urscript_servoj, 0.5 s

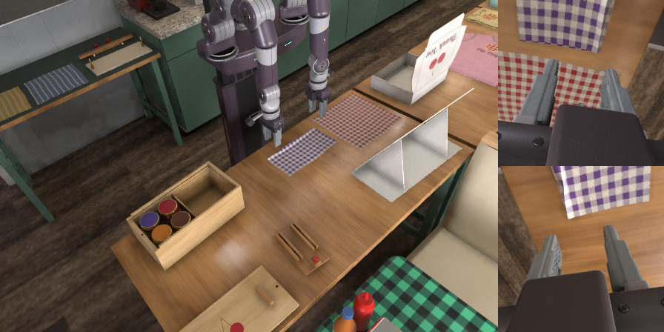R joints 3 44 26 111 8 -1 -102, 365 -206 121, 0 0 -100, 100 3 0, 46. L joints -26 49 19 110 -86 0 25, 359 42 120, 3 -1 -100, -100 -3 -3, 46. Torso joints 858. Base. Camera 1230 -856 1092, -60 36 -71, 60 79 -10
servoj([0.0503, 0.7744, 0.4496, 1.9357, 0.1352, -0.0212, -1.7888]) # right
rq_move(130) # right
servoj([-0.4600, 0.8561, 0.3259, 1.9277, -1.5092, 0.0055, 0.4279]) # left
rq_move(130) # left
set_torso([0.858])
set_base([0.000, 0.000, 0.0000])

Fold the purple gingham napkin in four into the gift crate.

servoj([0.0495, 0.7805, 0.4182, 1.9620, 0.1536, -0.0231, -1.8065]) # right
servoj([-0.4734, 0.9211, 0.2544, 1.8861, -1.5526, 0.0608, 0.3014]) # left
set_torso([0.856])
set_base([0.000, 0.000, -0.0002])
